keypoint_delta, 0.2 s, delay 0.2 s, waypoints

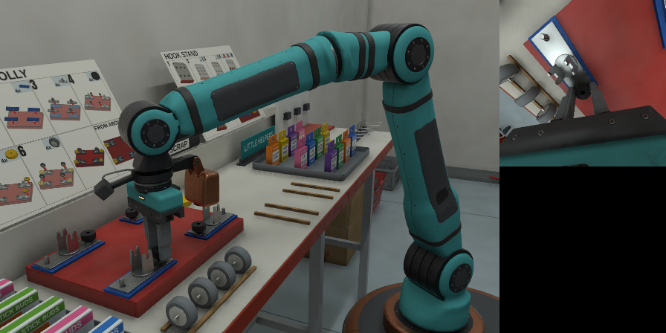R -171 388 749, 0 100 0, -68 0 73, 28. Base. Camera 447, -1 30 95, 100 2 0

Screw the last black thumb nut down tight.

R500500500512500502488500498 B500500500
